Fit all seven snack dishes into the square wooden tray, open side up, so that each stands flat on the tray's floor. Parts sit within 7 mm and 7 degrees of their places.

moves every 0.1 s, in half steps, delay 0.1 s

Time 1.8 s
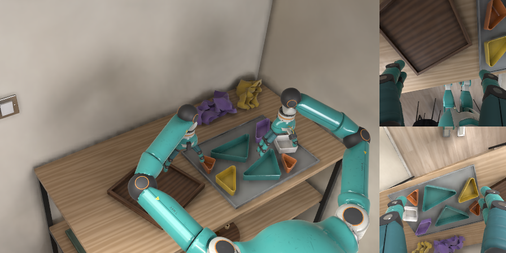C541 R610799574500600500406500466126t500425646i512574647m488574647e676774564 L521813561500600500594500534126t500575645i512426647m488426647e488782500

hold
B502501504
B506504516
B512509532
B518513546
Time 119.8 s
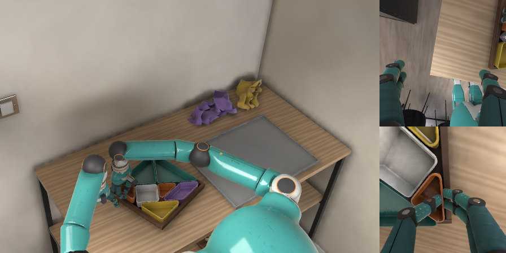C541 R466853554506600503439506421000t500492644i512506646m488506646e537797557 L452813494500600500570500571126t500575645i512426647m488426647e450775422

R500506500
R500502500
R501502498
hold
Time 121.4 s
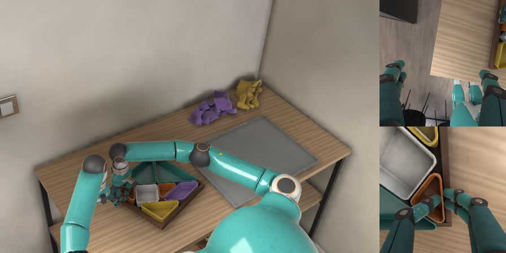C541 R466855554506600503439506421007t500487644i512510646m488511645e537797557 L452813494500600500570500571126t500575645i512426647m488426647e450775422

hold
Rt500499501m500502501
hold
hold
Rm500501500
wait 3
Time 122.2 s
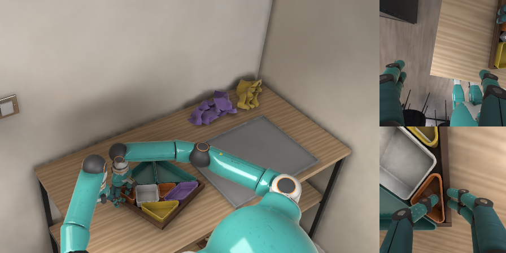C541 R466855554506600503439506421015t500483646i512515646m488516646e537797557 L452813494500600500570500571126t500575645i512426647m488426647e450775422

hold
R500494500
R500484500
R500472500
R498464499
R497466498
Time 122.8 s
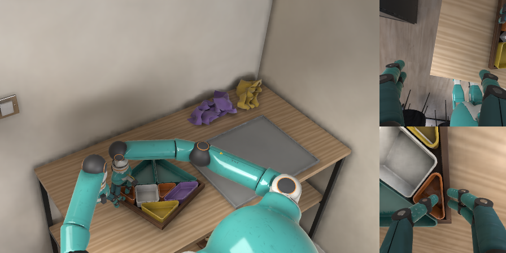C541 R466850554506600502439506421015t500483646i512515646m488516646e537795556 L452813494500600500570500571126t500575645i512426647m488426647e450775422

R497472498
R497480501
hold
R500498500
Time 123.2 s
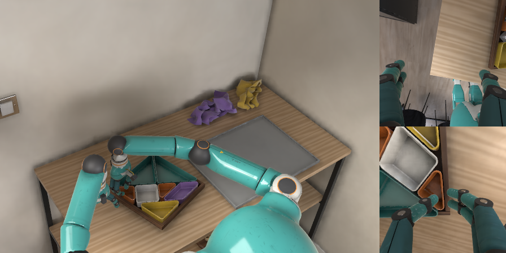C541 R465845554506600502439506421015t500483646i512515646m488516646e536792554 L452813494500600500570500571126t500575645i512426647m488426647e450775422

hold
R500500500
R503500499t500491500i500509500m500508500
R507496500t500483500i500517500m500517500
R512492501t500476500i500524500m500524500
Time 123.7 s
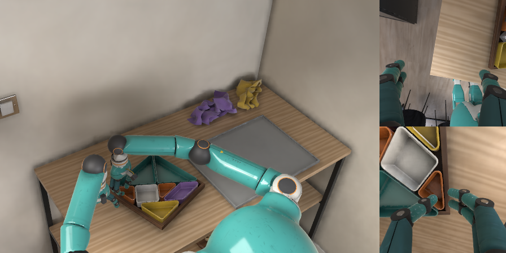C541 R466844554506600503439506421029t500476646i512522646m488522647e537792556 L452813494500600500570500571126t500575645i512426647m488426647e450775422

R516488501t500473500i500527500m500527500
R518488498t500473500i500528500m500528500
R521486497499498502500t500473500i500526500m500528500
R524484500t500472499i500524500m500524500
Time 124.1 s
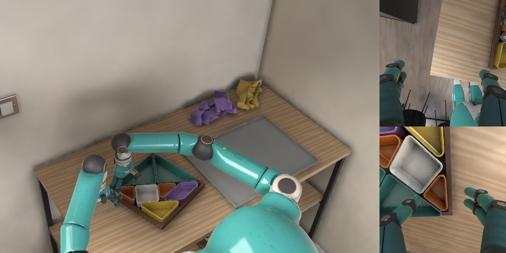C541 R470841553505600503440505420094t500444646i512554647m488555647e540791562 L452813494500600500570500571126t500575645i512426647m488426647e450775422

R527480499t500481499m500515500
R528480498i500512499m500511499e521484526
R530480499e527482528
R533478498
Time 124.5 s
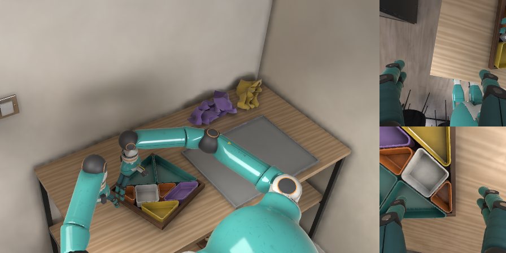C541 R476837553505600502440505420126t500425645i512573646m488573647e546788568 L452813494500600500570500571126t500575645i512426647m488426647e450775422

R536474500499498502500
R538474502
R539478500
R540480498
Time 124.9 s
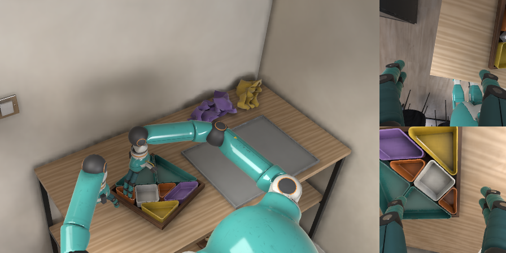C541 R484832553504600502441504420126t500425645i512574646m488574646e552785575 L452813494500600500570500571126t500575645i512426647m488426647e450775422

R543480500
R546480500
R547482498499498502500
R548484497
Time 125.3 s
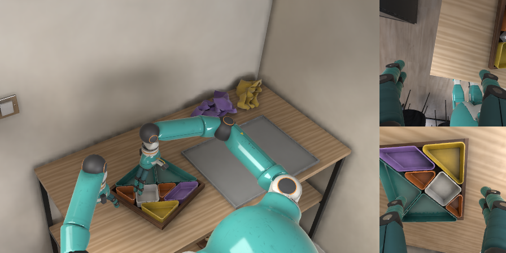C541 R494827553503600502441503419126t500425645i512574646m488574646e560783581 L452813494500600500570500571126t500575645i512426647m488426647e450775422

R550486498
R550486498498500499500
R549486499e537490520
R549486499e536486518
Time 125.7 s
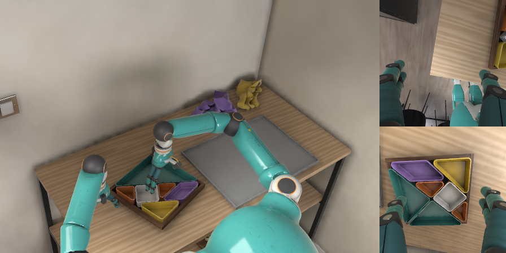C541 R507824552502600502441503419126t500425645i512574646m488574646e568782586 L452813494500600500570500571126t500575645i512426647m488426647e450775422

R547484498500498500500e538484516
R544484499e541476514
R544484499e544468510
R544486499497500501500
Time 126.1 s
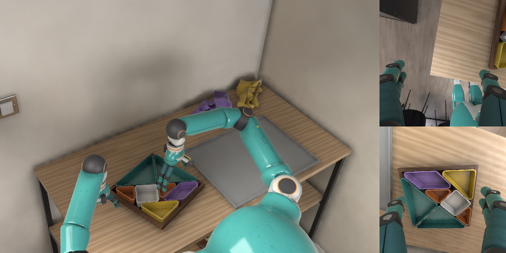C541 R516821552502600502442503419126t500425645i512574646m488574646e577777589 L452813494500600500570500571126t500575645i512426647m488426647e450776422

R543488498
R542490499
R537488499500498500500
R536488498
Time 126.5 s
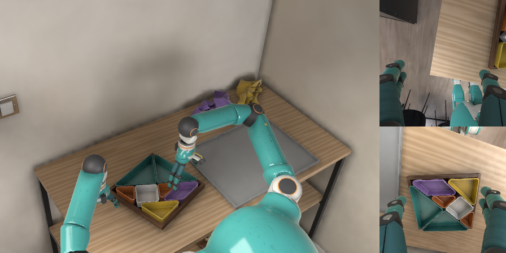C541 R525818552501600501443501418126t500425645i512574646m488574646e585775592 L452813494500600500570500571126t500575645i512426647m488426647e450776422

R534488499
R533490498
R530492499
R527494499499500502500
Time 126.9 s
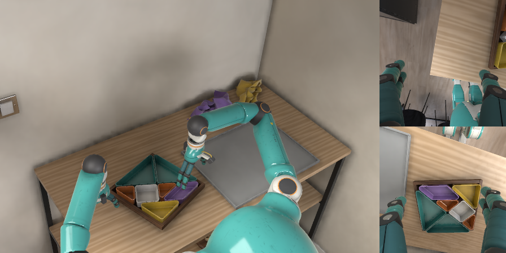C541 R532816551501600501443501418126t500425645i512574646m488574646e591774593 L452813494500600500570500571126t500575645i512426647m488426647e450776422

R521494497
R517494500
R514496500
R510498500500498500500
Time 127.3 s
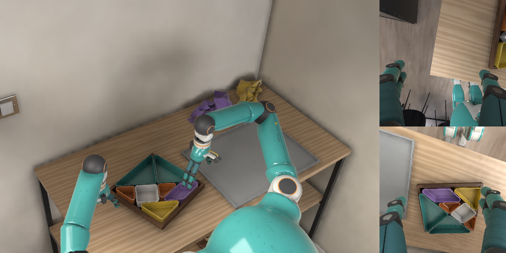C541 R536815551500600500443500418126t500425645i512574646m488574646e595774594 L452813494500600500570500571126t500575645i512426647m488426647e450776422

R506498499
hold
hold
hold
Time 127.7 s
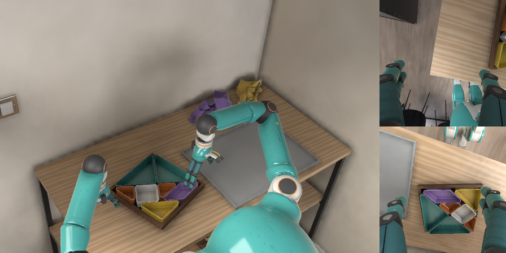C541 R537815551500600500444500417126t500425645i512574646m488574646e596774594 L452813494500600500570500571126t500575645i512426647m488426647e450776422

hold
hold
hold
hold
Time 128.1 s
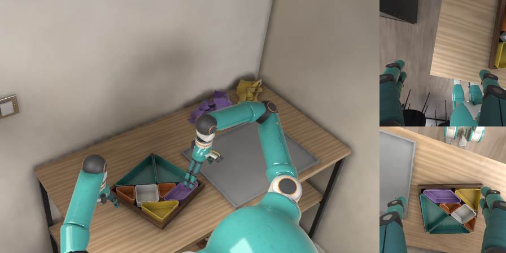C541 R537815551500600500444500417126t500425645i512574646m488574646e596774594 L452813494500600500570500571126t500575645i512426647m488426647e450776422

hold
hold
hold
hold
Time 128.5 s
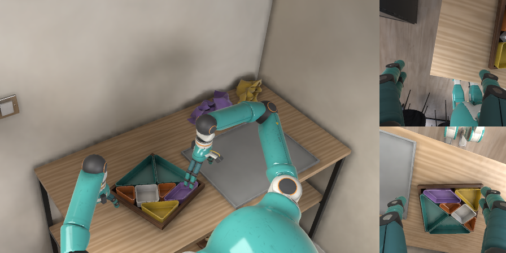C541 R537815551500600500444500417126t500425645i512574646m488574646e596774594 L452813494500600500570500571126t500575645i512426647m488426647e450776422

done
